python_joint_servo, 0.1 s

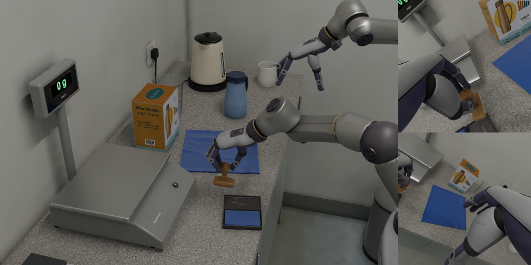R joints -28 -2 94 -40 68 39, 433 -266 301, 0 0 -100, 99 -15 0, 106, tips 16 -12 136, 28 115 137, 6 116 138, -18 116 134. L joints -37 39 92 -70 42 87, 610 -44 122, 14 -5 -99, -99 -9 -14, 24, tips 17 -31 137, 24 -71 138, 5 -72 138, -13 -66 134. Camera 384 1088 927, 22 -83 -52, -97 -26 -1
right.servo_j([-0.495, -0.031, 1.637, -0.702, 1.183, 0.687])
right.gripper.move(0.106)
right.move_thumb(0.016, -0.012, 0.136)
right.move_index(0.028, 0.115, 0.137)
right.move_middle(0.006, 0.116, 0.138)
right.move_ring(-0.018, 0.116, 0.134)
left.servo_j([-0.651, 0.686, 1.599, -1.221, 0.731, 1.522])
left.gripper.move(0.024)
left.move_thumb(0.017, -0.031, 0.137)
left.move_index(0.024, -0.071, 0.138)
left.move_middle(0.005, -0.072, 0.138)
left.move_ring(-0.013, -0.066, 0.134)

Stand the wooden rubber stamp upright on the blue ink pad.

right.servo_j([-0.497, -0.031, 1.639, -0.705, 1.184, 0.690])
left.servo_j([-0.620, 0.554, 1.805, -1.301, 0.709, 1.637])
left.gripper.move(0.009)
left.move_thumb(0.018, -0.042, 0.134)
left.move_index(0.023, -0.064, 0.136)
left.move_middle(0.005, -0.070, 0.137)
